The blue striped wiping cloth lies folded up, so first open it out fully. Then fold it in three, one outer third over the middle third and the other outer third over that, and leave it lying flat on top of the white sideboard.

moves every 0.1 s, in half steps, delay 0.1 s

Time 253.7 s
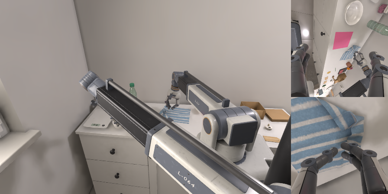C527 R536662512485599508413483547005t500488645i512511647m488511646e550599483 L460613430530583547493453588126t500575645i512426647m488426647e459566383

hold
R502496498
R502498498
R502510498
R500522498
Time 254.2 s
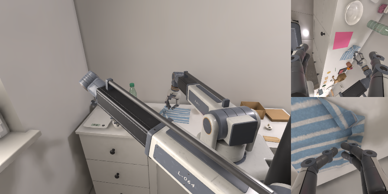C527 R537663512485599508413483547005t500488645i512511647m488511646e550600482 L460613430530583547493453588126t500575645i512426647m488426647e459566383

R500528498
R500528498t500497500i500503500m500503500
R500516500498500498500
R498504500497500494500t500496500i500504500m500504500
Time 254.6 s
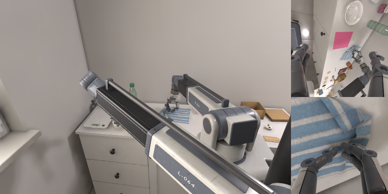C527 R537668512485599508413483547006t500489645i512512647m488512646e550604483 L460613430530583547493453588126t500575645i512426647m488426647e459566383

R496502500497500494500t500493501i500504500m500503500
R494500501497500494500t500491502i500504500m500504500
R494500501498500496500t500490502i500504500m500504500
R496500500498500496500t500489502i500504500m500504500
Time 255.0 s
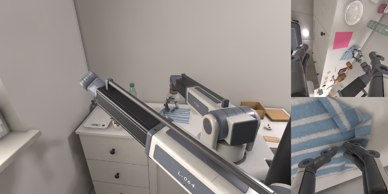C527 R536668513490599506412488547014t500485644i512516647m488516646e547604484 L460613430530583547493453588126t500575645i512426647m488426647e459566383

R496502500498500496500t500488502i500505500m500504500
R496502500t500487502m500504500
R496502500498500498500t500486502i500505500m500505500
R496502500498500498500t500486501i500505500m500505500
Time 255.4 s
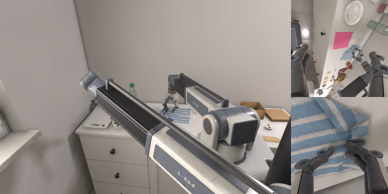C527 R535668513492600505412491547026t500477645i512521647m488520646e545604486 L460613430530583547493453588126t500575645i512426647m488426647e459566383

R496502500500500498500t500486501i500505500m500505500
R496502500500500498500t500487501i500505500m500505500
R496502500t500489501i500504500m500504500
R496502500t500489501i500505500m500506500
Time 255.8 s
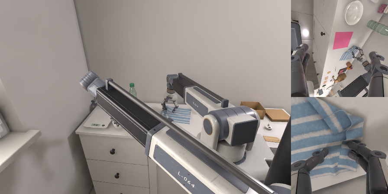C527 R533668514494600503412493547042t500467645i512526647m488526646e543604487 L460613430530583547493453588126t500575645i512426647m488426647e459566383

R498502500500500500500i500504500m500504500
R498502500500500498500t500491501i500505500m500506500
R496504500i500504500m500504500
R496502500t500492500i500505500m500505500
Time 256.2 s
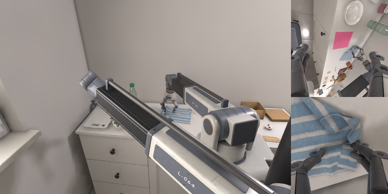C527 R532668515495600503412494547054t500460645i512531647m488532646e541604488 L460613430530583547493453588126t500575645i512426647m488426647e459566383

R496502500t500494500i500504500
R496502502500500500500t500493500i500506500m500505500
R496502502t500496500
R496502500t500495500i500506500m500506500
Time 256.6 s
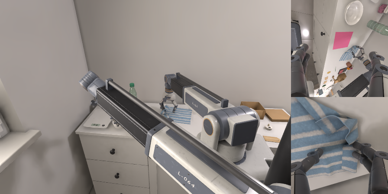C527 R531668515496600502412496547064t500455645i512536647m488536646e540604489 L460613430530583547493453588126t500575645i512426647m488426647e459566383

R496500500m500504500
R496500500t500496501i500505500m500506500
R496500500m500504500
R494500501500502500500t500496501i500505500m500505500
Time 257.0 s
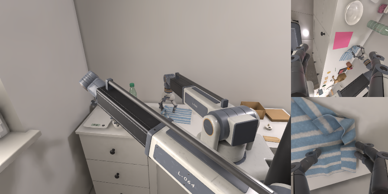C527 R530668516496600502412496547075t500450645i512542647m488542647e539604490 L460613430530583547493453588126t500575645i512426647m488426647e459566383

R494502503t500498500
R496500500500500502500t500497500i500505500m500505500
R496500500i500504500
R496500500t500498500i500505500m500505500
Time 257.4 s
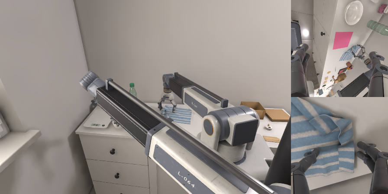C527 R529668516497600502412496547082t500447645i512546647m488546647e538604491 L460613430530583547493453588126t500575645i512426647m488426647e459566383

R494500501t500498500i500504500m500504500
R494500501500500500500t500498500i500504500m500504500
R494500503i500504500m500504500
R494500503t500499501i500504500m500504500
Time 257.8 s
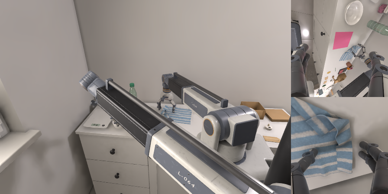C527 R528668517497600501412497547092t500442645i512551647m488551647e536604492 L460613430530583547493453588126t500575645i512426647m488426647e459566383

R496498500t500498501i500505500m500505500
R496498500
R494500501t500498500i500505500m500505500
R494500501
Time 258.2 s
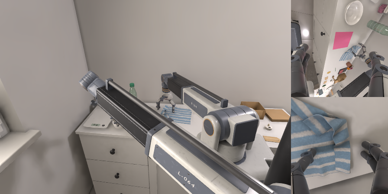C527 R527668518498600501412497547101t500439645i512556647m488556647e535604493 L460613430530583547493453588126t500575645i512426647m488426647e459566383

R494498501t500497500i500505500m500505500
R496498500
R496498500t500497500i500505500m500505500
R496498500t500498500
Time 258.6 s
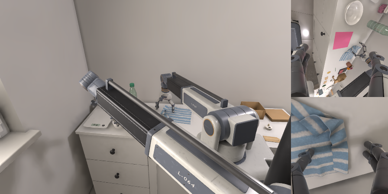C527 R526668518497600501412497547108t500435645i512560647m488560647e534604493 L460613430530583547493453588126t500575645i512426647m488426647e459566383

R494498501t500495500i500505500m500505500
R496498500500500500500t500496500
R498498500t500497500
hold
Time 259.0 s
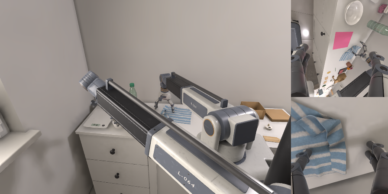C527 R525668519498600501412498547119t500430645i512566647m488566647e533604494 L460613430530583547493453588126t500575645i512426647m488426647e459566383

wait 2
Rt500501501
Rt500502501
Rt500503501
R500492498t500503501
R500472496t500504501
R501448490
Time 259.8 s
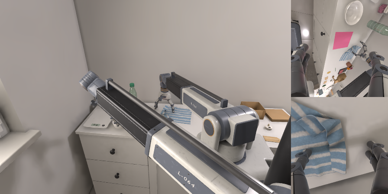C527 R525668519498600501412498547119t500430645i512566647m488566647e533604494 L460613430530583547493453588126t500575645i512426647m488426647e459566383

R501434466
R498432442500500498500
R496436422
R495442414498500498500
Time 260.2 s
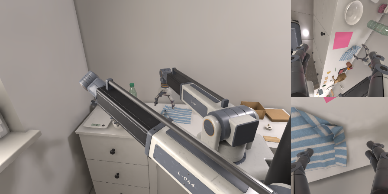C527 R524656512498600501412498547116t500433646i512566647m488566647e533594487 L460613430530583547493453588126t500575645i512426647m488426647e459566383

R498452422498500498500
R498464440498500498500
R499480468
hold
